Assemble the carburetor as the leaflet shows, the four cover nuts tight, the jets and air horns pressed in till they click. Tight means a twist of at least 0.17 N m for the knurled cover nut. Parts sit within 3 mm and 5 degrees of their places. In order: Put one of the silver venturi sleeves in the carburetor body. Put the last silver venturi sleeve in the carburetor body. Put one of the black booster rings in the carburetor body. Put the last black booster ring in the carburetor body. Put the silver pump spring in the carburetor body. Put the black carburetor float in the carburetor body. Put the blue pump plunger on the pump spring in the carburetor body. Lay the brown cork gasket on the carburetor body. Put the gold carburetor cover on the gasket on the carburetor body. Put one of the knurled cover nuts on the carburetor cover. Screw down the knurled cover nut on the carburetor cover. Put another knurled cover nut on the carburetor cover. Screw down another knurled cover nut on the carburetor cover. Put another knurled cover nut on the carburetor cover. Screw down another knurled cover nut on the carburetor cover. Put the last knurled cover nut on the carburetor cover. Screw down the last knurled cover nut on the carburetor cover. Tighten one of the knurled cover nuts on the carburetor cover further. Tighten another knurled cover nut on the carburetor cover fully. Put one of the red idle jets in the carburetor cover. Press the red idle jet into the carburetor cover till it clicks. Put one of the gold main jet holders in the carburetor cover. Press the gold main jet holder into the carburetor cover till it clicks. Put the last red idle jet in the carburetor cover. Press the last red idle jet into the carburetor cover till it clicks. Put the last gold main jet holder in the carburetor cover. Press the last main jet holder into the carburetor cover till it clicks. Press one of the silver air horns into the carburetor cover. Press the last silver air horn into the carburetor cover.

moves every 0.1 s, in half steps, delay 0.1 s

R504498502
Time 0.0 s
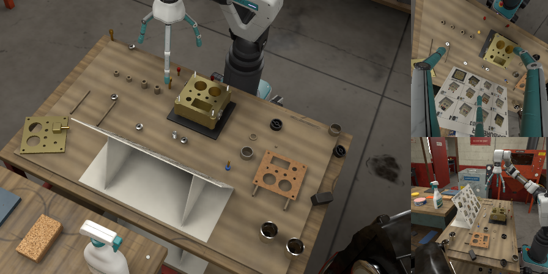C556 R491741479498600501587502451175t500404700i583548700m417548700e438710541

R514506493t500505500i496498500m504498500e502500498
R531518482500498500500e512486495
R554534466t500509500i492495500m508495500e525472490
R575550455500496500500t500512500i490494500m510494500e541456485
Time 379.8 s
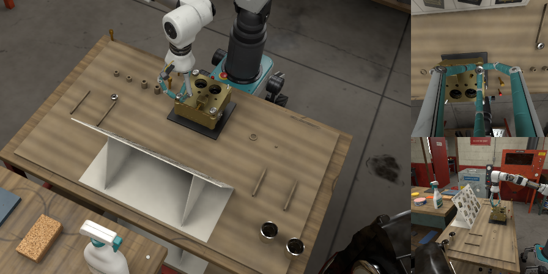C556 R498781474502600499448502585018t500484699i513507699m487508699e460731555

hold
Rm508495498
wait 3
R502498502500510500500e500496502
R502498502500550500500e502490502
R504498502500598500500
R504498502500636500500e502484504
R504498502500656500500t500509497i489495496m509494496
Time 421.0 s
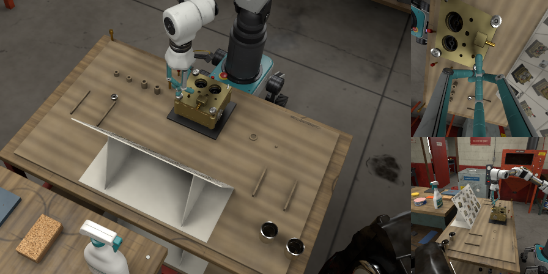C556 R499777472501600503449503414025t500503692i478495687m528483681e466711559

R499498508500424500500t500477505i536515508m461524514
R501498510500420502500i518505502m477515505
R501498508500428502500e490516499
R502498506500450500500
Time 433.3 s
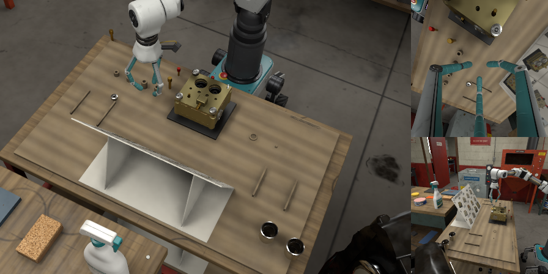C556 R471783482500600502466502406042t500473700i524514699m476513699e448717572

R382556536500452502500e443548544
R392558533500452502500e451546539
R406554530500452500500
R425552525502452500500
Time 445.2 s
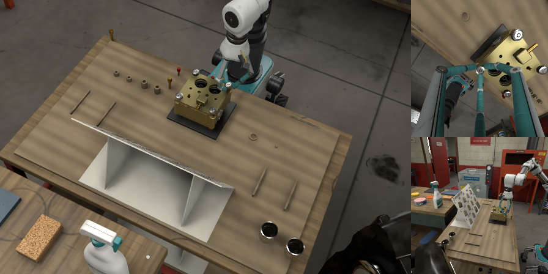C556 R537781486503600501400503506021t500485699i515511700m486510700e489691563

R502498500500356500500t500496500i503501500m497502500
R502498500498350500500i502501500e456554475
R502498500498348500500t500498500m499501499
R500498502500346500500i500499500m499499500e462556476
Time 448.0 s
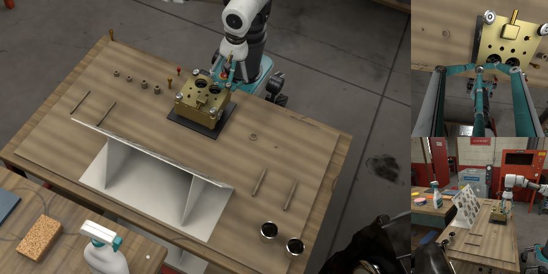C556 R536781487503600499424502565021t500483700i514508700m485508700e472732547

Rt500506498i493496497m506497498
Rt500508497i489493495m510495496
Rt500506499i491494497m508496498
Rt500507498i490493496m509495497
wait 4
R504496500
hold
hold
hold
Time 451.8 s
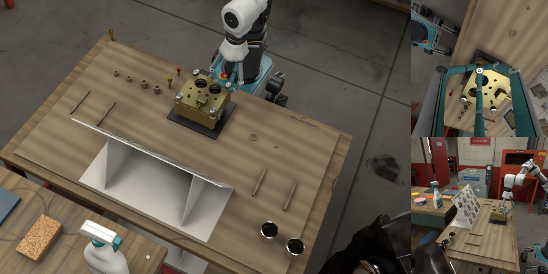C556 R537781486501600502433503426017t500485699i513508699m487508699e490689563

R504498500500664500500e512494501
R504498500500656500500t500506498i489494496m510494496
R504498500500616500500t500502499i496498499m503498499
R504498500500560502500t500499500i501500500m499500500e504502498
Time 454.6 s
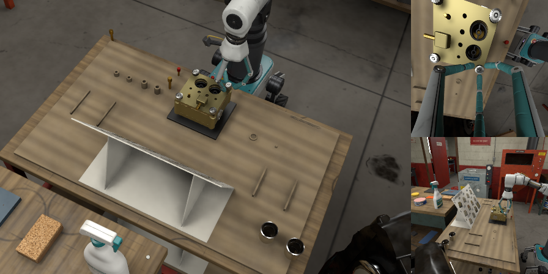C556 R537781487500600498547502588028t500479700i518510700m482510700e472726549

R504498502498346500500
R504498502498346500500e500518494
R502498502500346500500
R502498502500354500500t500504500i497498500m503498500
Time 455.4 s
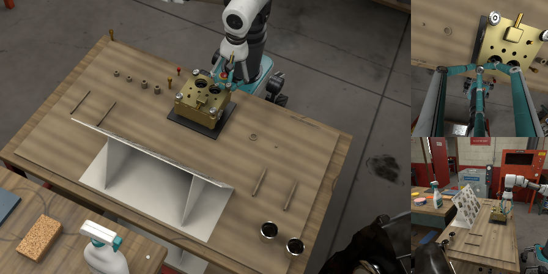C556 R536781487503600499421502561020t500484700i515509700m485508700e472732547

R502498500500496500500t500508496i489493495m511494495
Rm511494495
Rm512494495
Rt500508498i489493496
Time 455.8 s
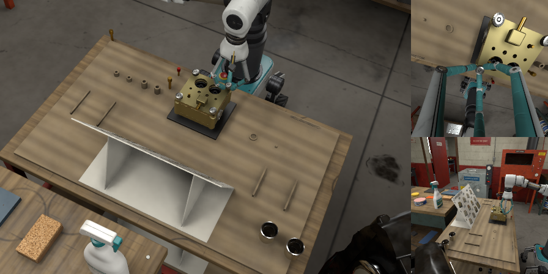C556 R536781486503600499419502559018t500485698i513508699m486507699e472732547

R504496502500508502500m513494496
R502496502500550502500i489492496
R502498500500598502500t500509497m513493495e500484504
R502498500500638500500i487493495
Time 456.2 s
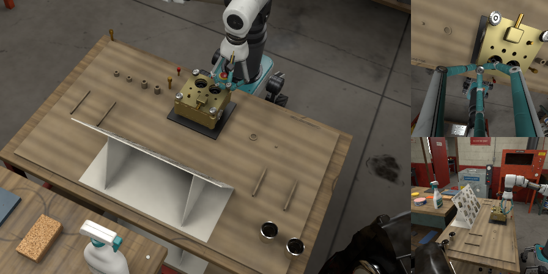C556 R536781487502600499433502575018t500485699i514507699m487508699e472731547

R502498498500656500500e499470510
R502496500500662500500
R500496500500664500500
R500496500500664500500e501466512
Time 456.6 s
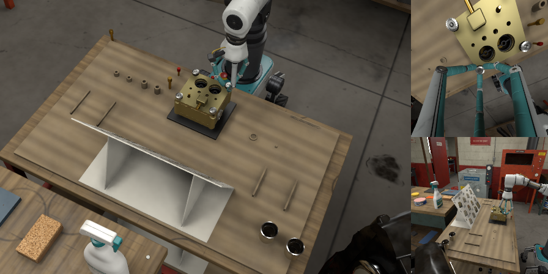C556 R537781487501600498513502599017t500486698i514507699m487508699e472726549

R500496500500664502500
R502496500500666502500e507458514
R502498502500666502500
R500498502500666500500i486494495m511491495e507460514
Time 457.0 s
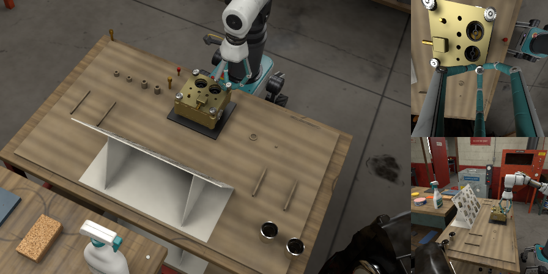C556 R537781487498600499586502551017t500486698i514508699m487508699e473719551

R500498502500664500500
R500496504500664500500e509454517
R500498504500666500500
R502498502500666500500e517452517
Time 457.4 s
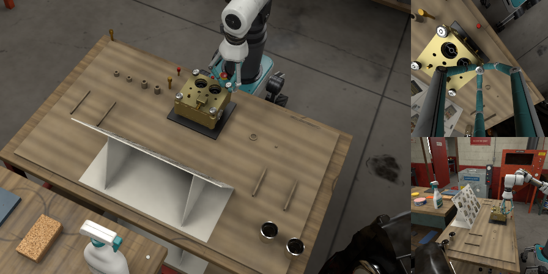C556 R538781487498600501594502465017t500486698i514508699m487508699e474712554

R502496502500666500500
R504496502500664502500e525448520
R504498502500664502500
R504498502500664500500e535446520
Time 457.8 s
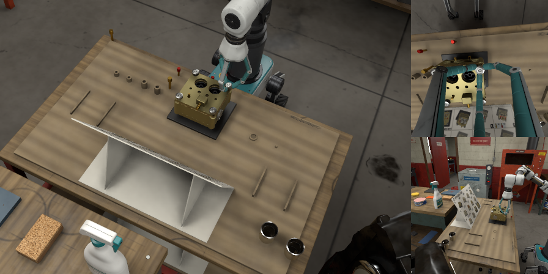C556 R538781487499600502531503405017t500486698i514508699m487508699e478704557

R504498502500666500500
R504498502500666500500
R504498500500666500500e545450521
R504498502500664502500
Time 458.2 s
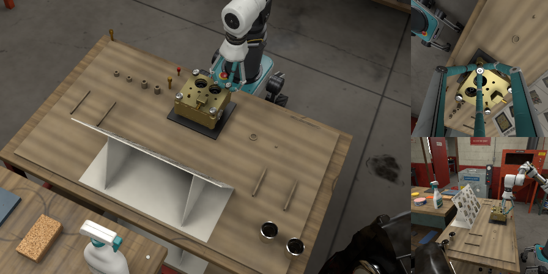C556 R537781486501600503444503417017t500486698i514508699m487508699e484696560

R504498502500664502500
R504498500500664502500e541468513
R504498500498656500500t500506498i490495496m510494496
R502498500498616500500t500502500i497498499m503498499
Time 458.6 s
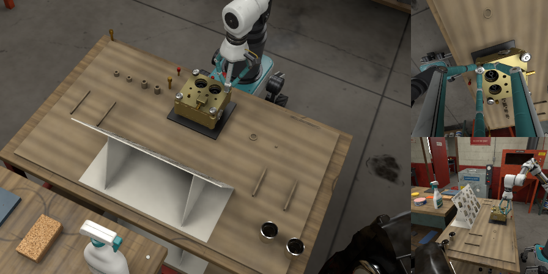C556 R537781486502600501400502491017t500486698i514508699m486508699e491689564

R502498500500560500500t500499500i501500500m499500500e500502498
R502498500500484500500t500499500i501501500m499500500e469530482
R502498500500420500500t500498500i501501500m498500500
R502498502500376500500t500498500i501501500m498501500
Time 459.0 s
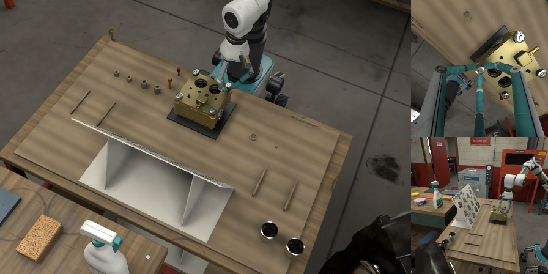C556 R537781486503600501400503501022t500484699i515509699m485509699e489690563

R502498502500358500500m499501500e448558473
R502498502500350500500t500498500m499501500
R502498500500348500500t500498500i501500500e462556474
R502498500500348500500m499501500
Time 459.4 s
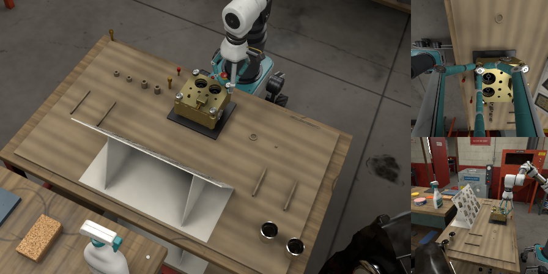C556 R538781486501600502429503429025t500481699i517510699m483510699e481699559

R502496500500348500500t500498500i501500500e470552478
R502498500500348500500
R502498500500348500500
R502500500500348500500e476554478
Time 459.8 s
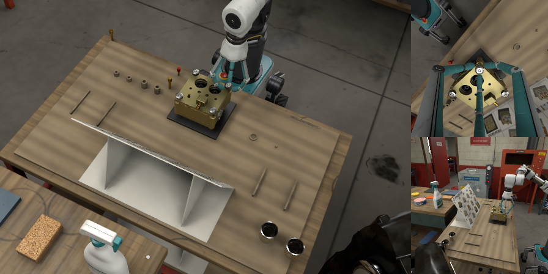C556 R538781486499600502505502400028t500479699i517510699m482510699e476707556

R500500500500348500500
R500498500500348500500e489534487
R502498502500346500500
R502498502500346500500e493530488
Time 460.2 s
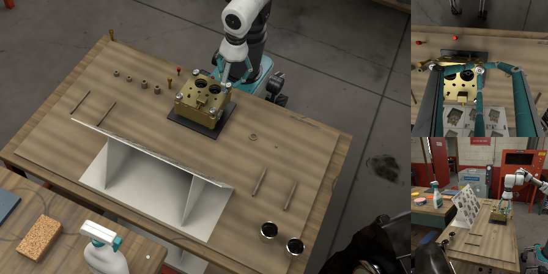C556 R538781487498600501577502436028t500479699i517510699m482510699e474713553

R504498502500346500500
R502498500500348500500
R504498502500348500500e493544484
R502500500500348500500
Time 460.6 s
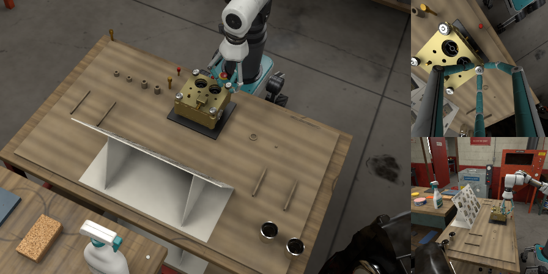C556 R538781488498600500599502514028t500479699i517510699m482510699e472720551

R502498502498348500500e495538486
R504498502498348500500
R502498500498346500500e497536488
R502498500500346502500
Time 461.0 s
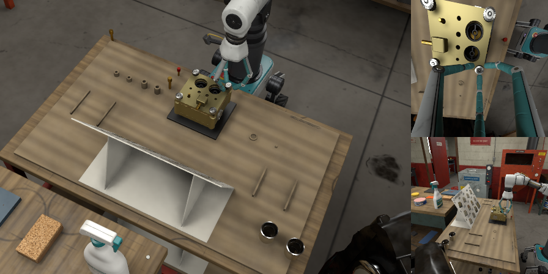C556 R537781488500600498556502583028t500479699i517510699m482510699e471726549

R502498500500346500500e500520494
R502498502500348500500
R502498502500348500500e500520494
R502498502500348500500
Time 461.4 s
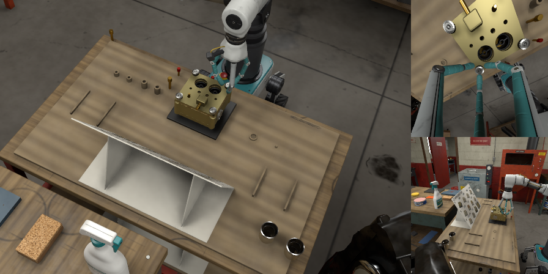C556 R536781487502600498476502597028t500479699i517510699m482510699e471729548

R504498502500354500500t500501500i498499500m502499500e503522492
R504498502500392500500t500503500i496498500m504498500
hold
Rt500503500i496498500m504498500
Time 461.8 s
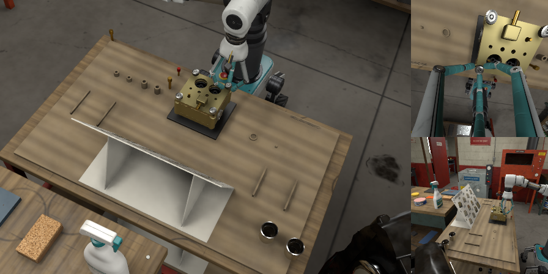C556 R536781487502600500422502563022t500482699i515509699m486509699e472732547

R504498500498490500500t500503501i501500500
Rt500503501i501500500m499500500
Rt500502499i495497498m504497498
Rt500505497i489494496m511493496
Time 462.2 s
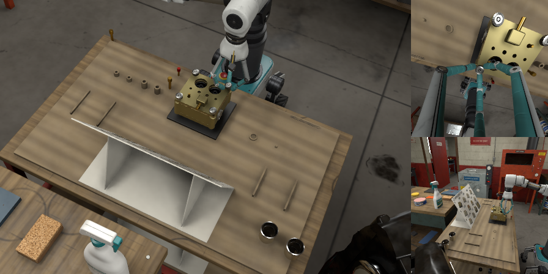C556 R536781486502600499420503560019t500484699i513508699m486508699e472732547

Rt500504498i491495497m510494497
Rt500506498i489494497m512493496
Rt500507498i488494496m513492495
R502498500500508500500
R502498500500550500500t500508498i487494496
R502498502500598500500i487494495e500476506
R502498502500638500500t500508497m514491494e501446516
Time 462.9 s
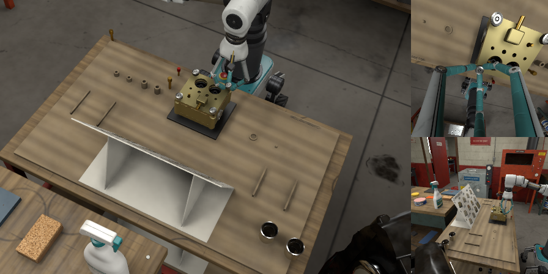C556 R536781487502600499428503569017t500484699i513507699m487508699e471731548

R502498502500656500500i486493495e503438518
R502498502500662500500
R502498502500664500500t500510497i484493494m516490494e507454514
R502498502500664500500t500511497i483493494
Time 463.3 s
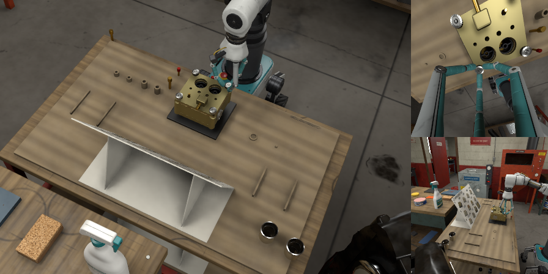C556 R536781488501600498502502600017t500484698i513507699m487508699e472722551

R502498502500666500500e509458513
R502498502500666500500m517490493
R502498500500666500500t500511496
R502500502500664500500
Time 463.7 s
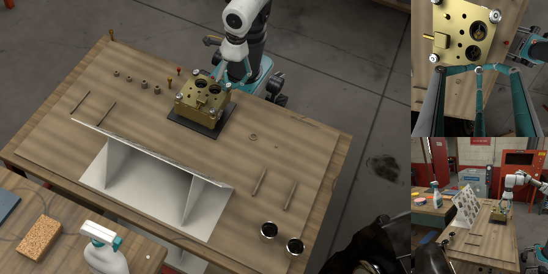C556 R537781488499600498580502560017t500484698i512507699m487507699e473715553

R502500502500664500500e513466511
R502500502500664500500
R504500502500666500500e519458515
R502500500500666500500e525452516
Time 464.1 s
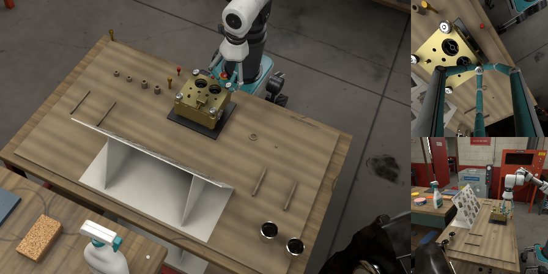C556 R538781488498600500597502475017t500485698i512508699m487508699e475709555

R502498500500666500500
R502498500500664500500e535448518
R502498500500664500500
R502498500500664500500e541448519
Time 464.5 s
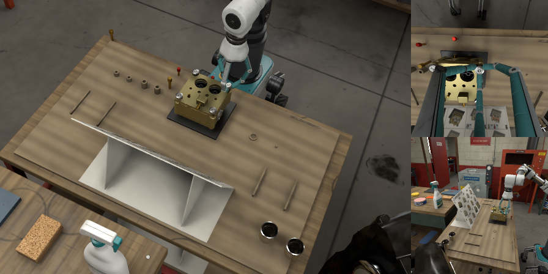C556 R538781487499600502541502409017t500485698i512508699m487508699e480700558

R502498500500666500500
R502498500500666500500e551448521
R502500500500666500500
R502500500500664500500e541468513
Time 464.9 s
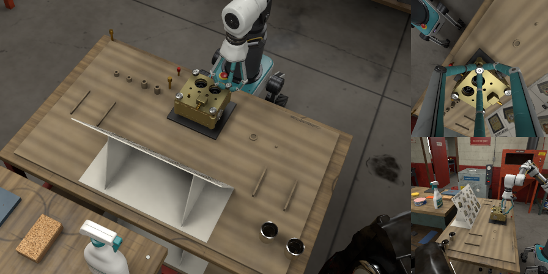C556 R538781486501600503454503411017t500485698i512508699m487508699e488691562

R502500502500664502500e522484507
R502498500500664500500e512494501
R502498502500656500500t500507498i487494495m513492495
R502498502500616500500t500503500i496498499m504497499
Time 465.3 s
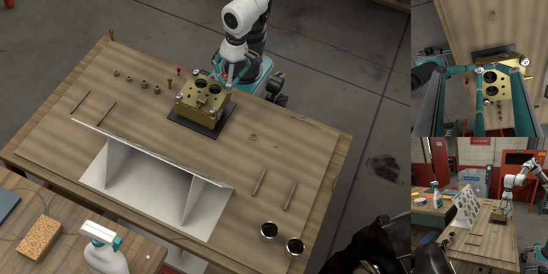C556 R537781486502600501402503481017t500485698i512508699m487508699e491688564

R502498502500560502500t500499500i501500500m499500500e498506496
R504500502500482502500i501501500m499501500
R502500500500416500500t500498500i501501500m498501500
R502500500500372500500i500501500
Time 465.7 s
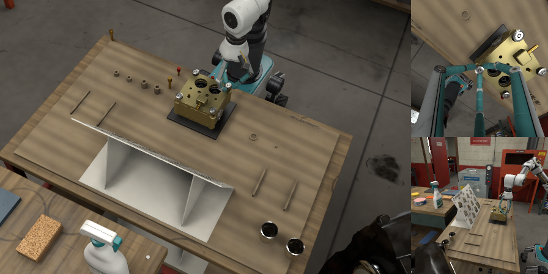C556 R536782486502600501400502508021t500483698i515508699m486509699e489690563

R502500500500354500500t500499500e446560472
R502500502500346500500t500501500
R502498502500344500500e460556475
R502498502500344500500i502501500m498501500
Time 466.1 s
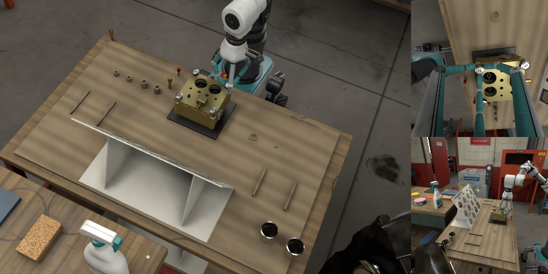C556 R537782486501600502424502435022t500482698i515509699m485509699e481699559

R502498500500344500500e466558476
R502498500500344500500t500499500e470558476
R502498500500342500500i501500500
R504500500500342500500t500499500e479554479
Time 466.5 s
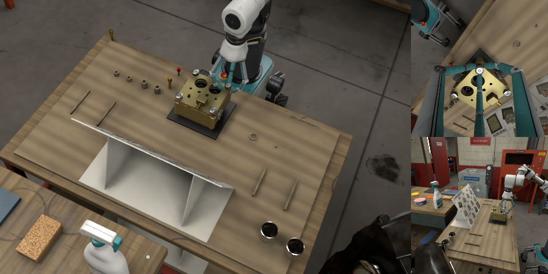C556 R538782486499600502499502400025t500482698i517510699m483510699e476708556

R502500500500342500500t500498501i501500500
R504498500500344500500e493534484
R504500500500344500500t500498501
R502500498500342500500m499500500e493534486
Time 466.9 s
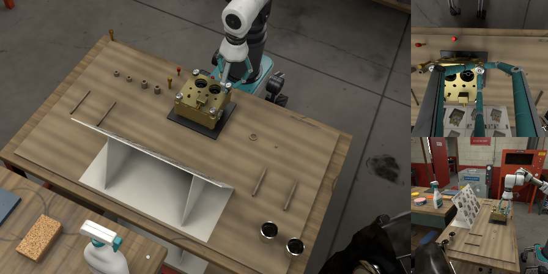C556 R538782487498600501575502434027t500480699i518510699m483510699e473714553

R502498500500342500500
R502498502500342500500
R502500502500342502500e493546484
R502500500500342500500
